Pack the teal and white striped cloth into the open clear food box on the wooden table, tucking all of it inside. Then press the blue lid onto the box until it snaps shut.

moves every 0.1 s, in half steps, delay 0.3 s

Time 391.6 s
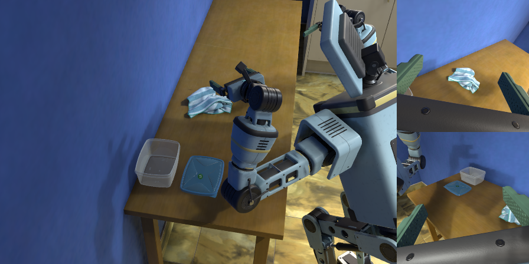C542 R610724622420516442439481577110e693782652 L519702533459525588589490545110e527760462

hold
L499510512498500500500
L498526530496498498500
L496546552492498497500
L493560571490498495500
L492570581488498495500
L493572585488498497500
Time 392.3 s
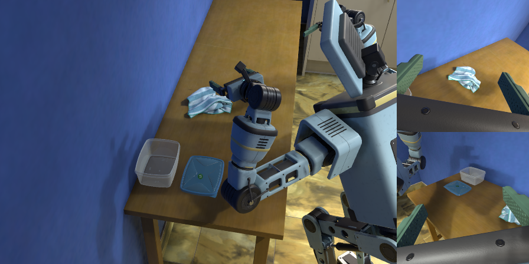C542 R610724622420516442439481577110e693782651 L519706537458527587588490546110e526760462

L495572585488496497500
L495572585488496495500
L495572587486498495500
L495574587486498495500
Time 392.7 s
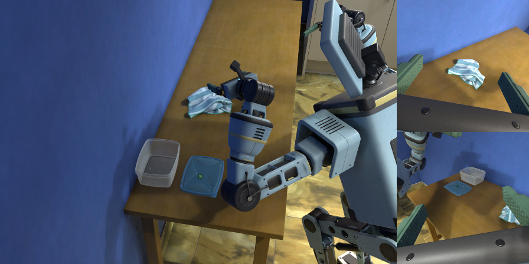C542 R610724622420516442439481577110e693782652 L517720555458536583587492548110e526760463

L495572585488496495500
L493572585488496495500
L493572585488498495500
L495572585488498497500
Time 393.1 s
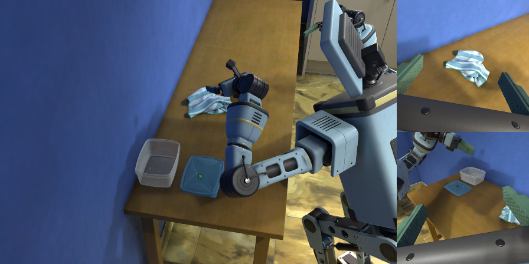C542 R610724622420516442439481577110e693782652 L516736573457546578586494551110e525750465

L495570585488498497500e492424581
L495570587488498495500
L495572587488496495500
L495570587488496495500
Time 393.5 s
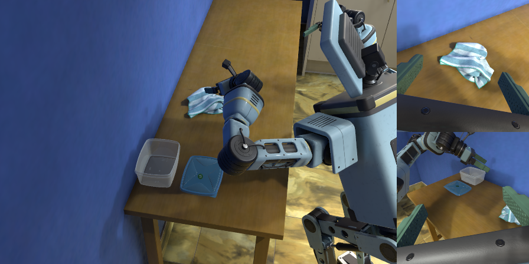C542 R610724622420516442439481577110e693782651 L515752591457555572584496553110e524732475

L495568585488498495500
L494564581490498497500
L495552567492498497500
L498538548494498498500
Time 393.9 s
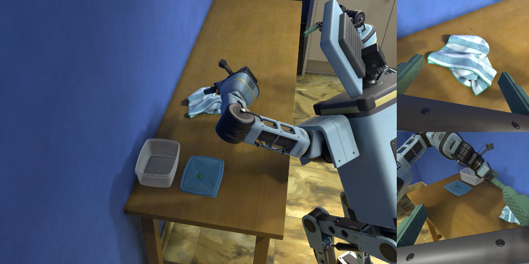C542 R610724622420516442439481577110e693782652 L514768609458564564583498556110e523719497

L498520528
L501506512500500500500
hold
L500498500
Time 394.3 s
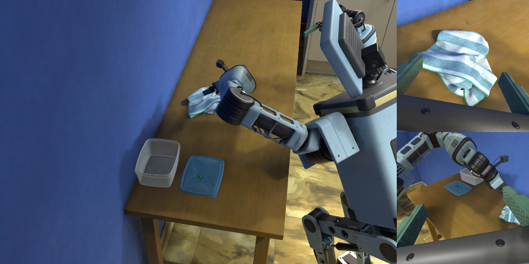C542 R610724622420516442439481577110e693782652 L513778622458569560582500557110e524717515

hold
hold
L491518513
L482540527
L471562540
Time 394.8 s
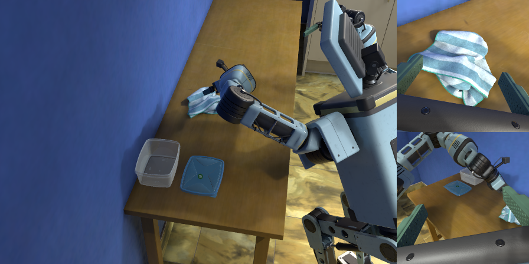C542 R610724622420516442439481577110e693782652 L513779623458568560582500557110e524718517

L468572549e488558551
L471574542e487564545
L477570534500500500500e491558535
L484554523e492550521
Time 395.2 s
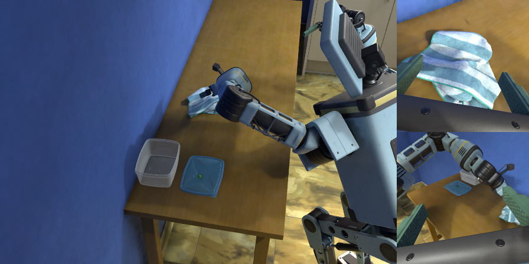C542 R610724622420516442439481577110e693782652 L508788629458569560582500557110e524721524

L491540513e493540513
L496522504
L498506502
hold
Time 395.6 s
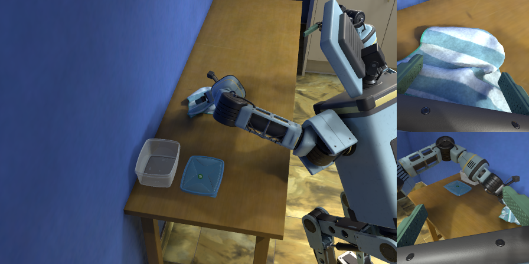C542 R610725622420516442439481577110e693782652 L504802635458569559582500557110e522734532

L500500500500500500490
L500500500500500500490
L500500500500500500490
L500500500500500500490
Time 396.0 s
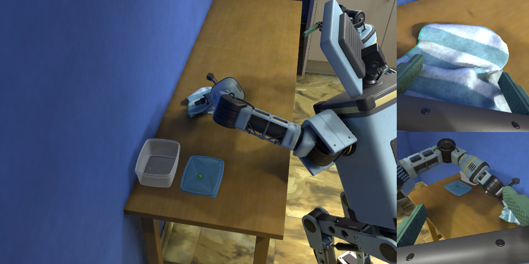C542 R610724622420516442439481577110e693782652 L503803636458569560582500557110e521736532

L500500500500500500490
L500500500500500500490
L500500500500500500490
L500500500500500500490
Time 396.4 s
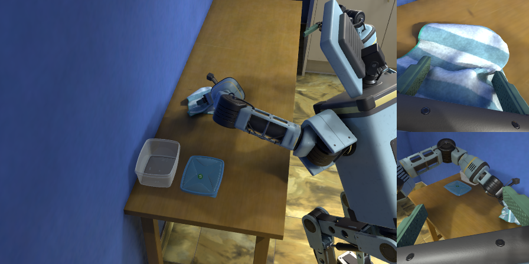C542 R610724622420516442439481577110e693782652 L503803636458569560582500557084e521736532

L500500500500500500490
L500500500500500500490
L502500500500500500490
L502500500500500500490
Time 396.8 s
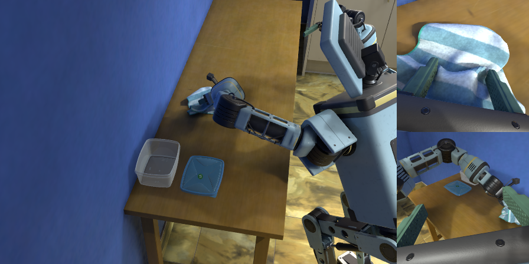C542 R610724622420516442439481577110e693782652 L503803636458569560582500557064e521736532

L500500500500500500490
L500500500500500500490
L500500500500500500490
L500500500500500500490
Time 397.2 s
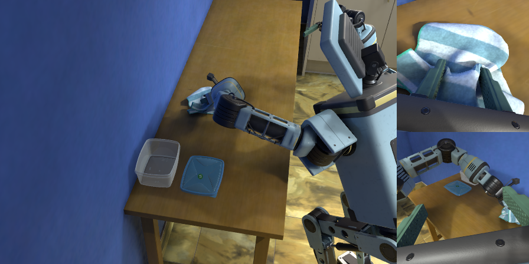C542 R610724622420516442439481577110e693782652 L504804636458569560582500557044e521736532

L500500500500500500490
L500500500500500500490
L500500500500500500490
L500500500500500500490
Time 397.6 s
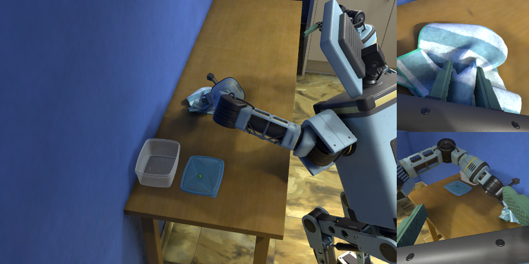C542 R610724622420516442439481577110e693782652 L504803636458569560582500557025e521736532

L500500500500500500492
L500500500500500500493
L500500500500500500495
L500500500500500500495
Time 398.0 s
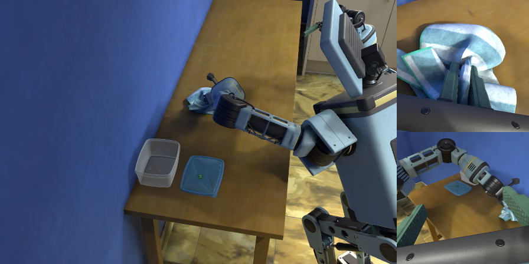C542 R610724622420516442439481577110e693782652 L504803636458569560582500557011e521736532

L500502500500500500495
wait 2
L498476494498502500500
L493450488496504500500
L491424483492504501500
L490408479490504501500
L490398477490506501500
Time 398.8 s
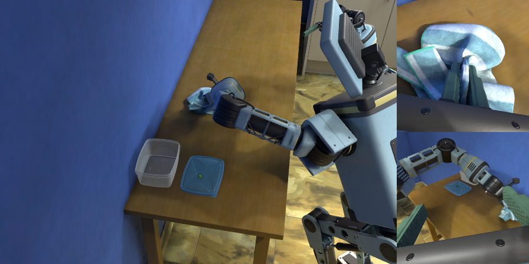C542 R610725622420516442439481577110e693782652 L503802635458569560582500557010e521735532

L488396475490506501500e508458467
L486396471490506501500e506468467
L485400465488506501500
L480406453486508501500
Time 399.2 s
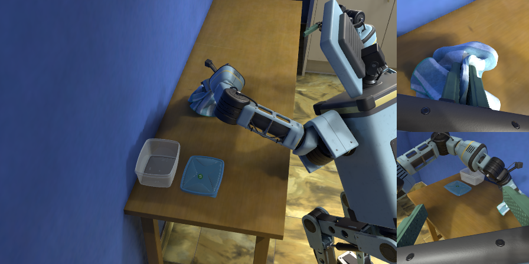C542 R610724622420516442439481577110e693782652 L502783631460572557584504554010e523725525

L473414442484510501500
L466430428480512502500
L461444417478512502500
L459462407478514502500e494504450
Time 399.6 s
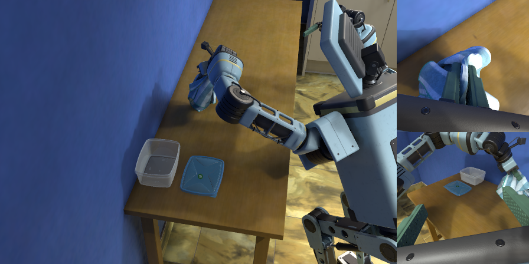C542 R610725622420516442439481577110e693782652 L498762624463576553587509549010e524718518

L454478401476514502500e492514448
L452490399476514502500
L452496399476514502500
L452500397476514502500
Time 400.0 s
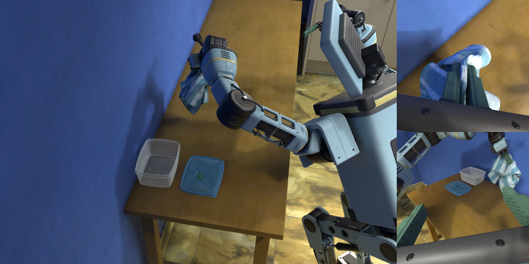C542 R610724622420516442439481577110e693782652 L490749606467583545591516538010e524716508

L452500395476514502500
L452498397478514502500
L452498397478512502500e497518466
L452498397476512502500e498520470
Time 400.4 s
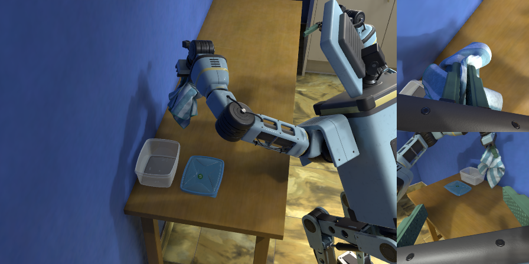C542 R610724622420516442439481577110e693782652 L480748585470589534594522525010e523719497

L454498399476514502500
L452496397476514502500
L452496397476514502500
L454498401478514502500
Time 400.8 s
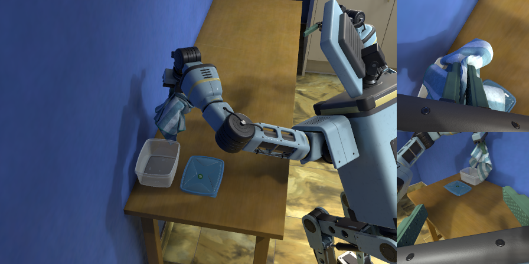C542 R610724622420516442439481577110e693782651 L470747562472593522596526511009e522723489

L459498409480512502500
L467496430484510501500
L478498454488506501500
L488498477
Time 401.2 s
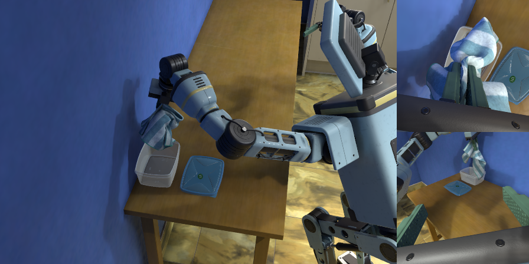C542 R610724622420516442439481577110e693782651 L460747541473596510596527496009e523725484

hold
hold
hold
hold
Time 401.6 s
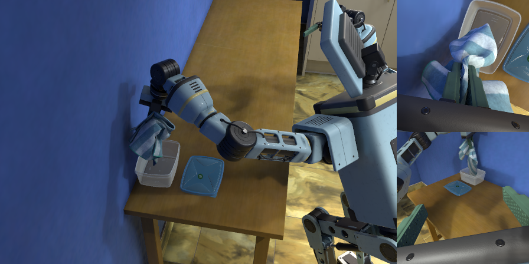C542 R610724622420516442439481577110e693782651 L455747530473596504596527489009e523725483

L500500500498502500500
hold
hold
hold
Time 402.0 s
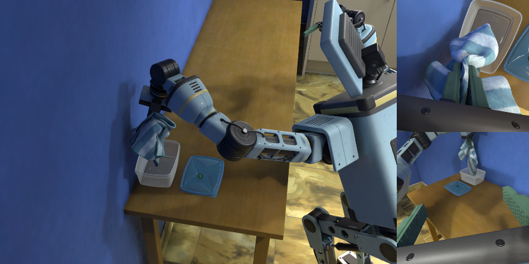C542 R610724622420516442439481577110e693782651 L455747530473596503596527489009e523725483

hold
hold
hold
hold
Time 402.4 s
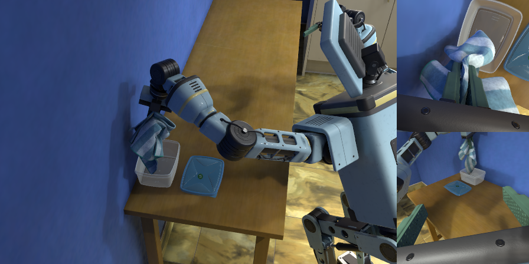C542 R610724622420516442439481577110e693782651 L455747530473596503596527489009e523725483

hold
hold
hold
hold
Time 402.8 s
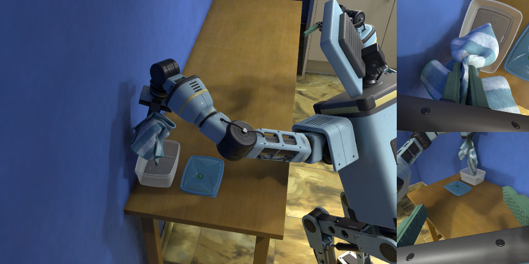C542 R610724622420516442439481577110e693782651 L455747530473596503596527489009e523725483

hold
hold
hold
hold
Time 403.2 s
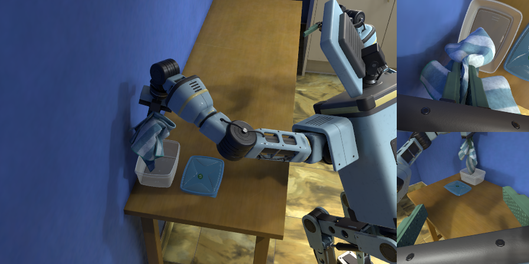C542 R610724622420516442439481577110e693782651 L455747530473596503596527489009e523725483

hold
hold
hold
hold
